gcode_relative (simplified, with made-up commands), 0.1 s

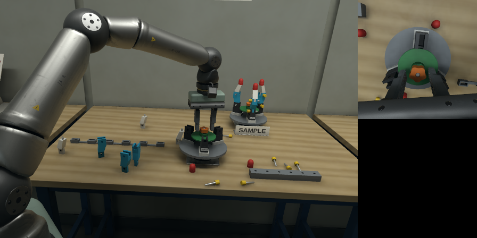R 635 44 116, 0 0 -100, -84 54 0, 40. Base. Camera 19 -498 465, 63 68 -37, 74 -67 3

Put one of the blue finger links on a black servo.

G91 G1 X-5.3 Y4.4 Z11.1 A0.1 B0.0 C1.9 S40.1
